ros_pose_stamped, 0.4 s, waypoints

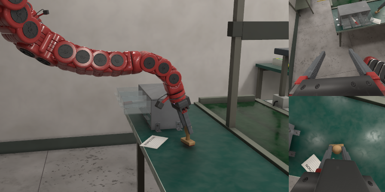R 616 -550 833, 27 -21 -94, -60 -80 0, 30. L 684 280 1127, 40 -49 -77, -78 -63 -1, 80. Camera -453 -1054 1265, 81 54 -24, 56 -83 0
right_pose: {position: {x: 0.6157, y: -0.5496, z: 0.8328}, orientation: {x: 0.934, y: -0.312, z: 0.166, w: 0.058}}
right_gripper: {position: 0.0301}
left_pose: {position: {x: 0.6844, y: 0.2798, z: 1.1265}, orientation: {x: 0.849, y: -0.407, z: 0.305, w: 0.143}}
left_gripper: {position: 0.0800}

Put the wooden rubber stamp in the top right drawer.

right_pose: {position: {x: 0.6425, y: -0.4472, z: 0.9581}, orientation: {x: 0.959, y: -0.222, z: 0.169, w: 0.043}}
right_gripper: {position: 0.0211}
left_pose: {position: {x: 0.6841, y: 0.2800, z: 1.1266}, orientation: {x: 0.849, y: -0.407, z: 0.305, w: 0.143}}
